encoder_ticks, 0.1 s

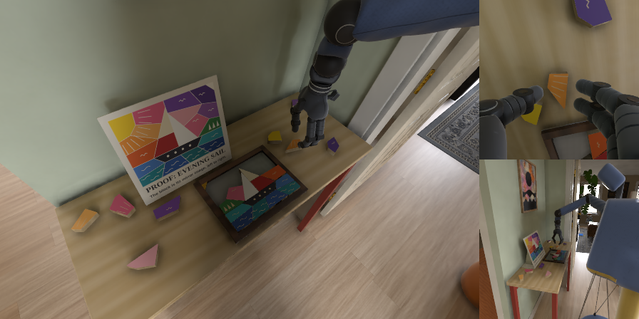R joints 114 44 -127 112 -66 9 -30, 708 -293 66, -1 0 -100, -100 -7 1, 45, tips 0 -35 177, 15 33 178, -15 33 178. Torso joints 680. Base. Camera 249 84 629, 57 -21 -80, -26 -96 7
3345,2547,601,3320,1302,2149,1708,45,0,-35,177,15,33,178,-15,33,178,680,0,0,2048

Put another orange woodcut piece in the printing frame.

3336,2546,598,3321,1307,2133,1709,46,0,-35,177,15,33,178,-15,34,178,681,0,0,2048
